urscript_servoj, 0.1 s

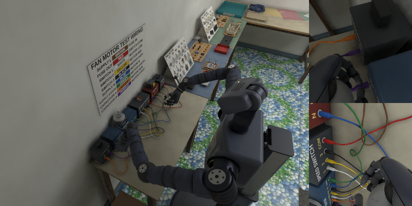R joints 38 87 -66 95 -39 38 -85, 496 -389 146, 58 81 -8, -1 -9 -100, 11, tips 17 29 106, 17 65 108, 7 44 74, -10 41 66, -21 38 59. L joints 64 2 -79 56 38 -82 155, 663 2 43, 40 -39 -83, -6 -91 40, 0, tips 17 -35 106, 18 -56 109, 7 -45 63, -10 -43 56, -22 -42 51. Torso joints 730. Camera 188 613 1166, 25 -67 -70, -93 -36 1
servoj([0.6703, 1.5186, -1.1499, 1.6649, -0.6769, 0.6701, -1.4882]) # right
rq_move(226) # right
set_thumb([0.017, 0.029, 0.106]) # right
set_index([0.017, 0.065, 0.108]) # right
set_middle([0.007, 0.044, 0.074]) # right
set_ring([-0.010, 0.041, 0.066]) # right
set_little([-0.021, 0.038, 0.059]) # right
servoj([1.1136, 0.0317, -1.3830, 0.9709, 0.6575, -1.4366, 2.7123]) # left
rq_move(254) # left
set_thumb([0.017, -0.035, 0.106]) # left
set_index([0.018, -0.056, 0.109]) # left
set_middle([0.007, -0.045, 0.063]) # left
set_ring([-0.010, -0.043, 0.056]) # left
set_little([-0.022, -0.042, 0.051]) # left
set_torso([0.730])

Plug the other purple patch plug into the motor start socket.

servoj([0.6720, 1.5137, -1.1492, 1.6595, -0.6814, 0.6733, -1.4842]) # right
set_thumb([0.017, 0.028, 0.106]) # right
set_middle([0.006, 0.043, 0.073]) # right
servoj([1.1203, 0.0124, -1.3778, 0.9204, 0.6610, -1.4180, 2.6891]) # left
rq_move(255) # left
set_thumb([0.021, -0.057, 0.092]) # left
set_index([0.023, -0.036, 0.094]) # left
set_little([-0.021, -0.042, 0.051]) # left
